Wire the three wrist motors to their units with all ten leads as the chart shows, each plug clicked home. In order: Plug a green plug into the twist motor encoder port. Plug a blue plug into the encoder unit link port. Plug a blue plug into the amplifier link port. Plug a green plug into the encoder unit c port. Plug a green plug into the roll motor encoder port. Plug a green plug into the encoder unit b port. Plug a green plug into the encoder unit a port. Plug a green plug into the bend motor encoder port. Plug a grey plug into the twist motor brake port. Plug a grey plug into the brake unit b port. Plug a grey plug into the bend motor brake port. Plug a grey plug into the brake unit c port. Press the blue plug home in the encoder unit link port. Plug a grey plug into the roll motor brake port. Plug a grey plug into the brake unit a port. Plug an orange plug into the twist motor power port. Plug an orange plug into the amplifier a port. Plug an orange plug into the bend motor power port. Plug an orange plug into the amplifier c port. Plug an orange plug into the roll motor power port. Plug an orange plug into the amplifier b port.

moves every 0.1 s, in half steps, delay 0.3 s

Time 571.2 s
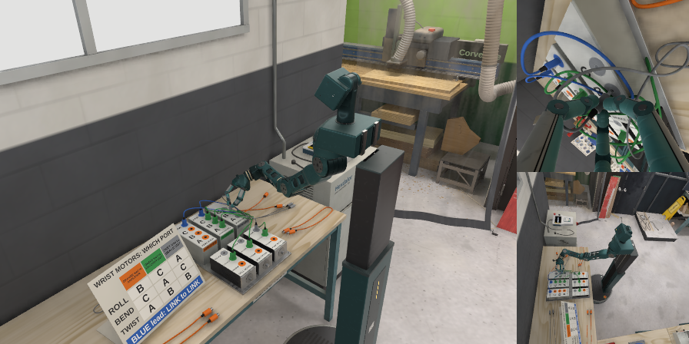C529 R458776670457574448590532470010t500484652i508505649m486508652e530731637

hold
R501502497t500504498i501501501m506497497
R501504497m506497497
hold
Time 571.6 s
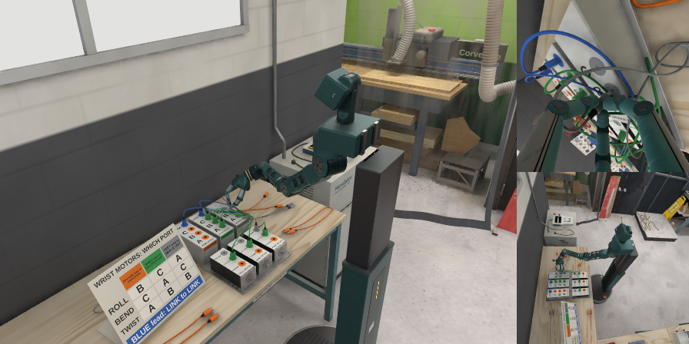C529 R458776670457574448590532471010t500484652i508505649m486508652e530731637

hold
R499500498
R499502498
hold
hold
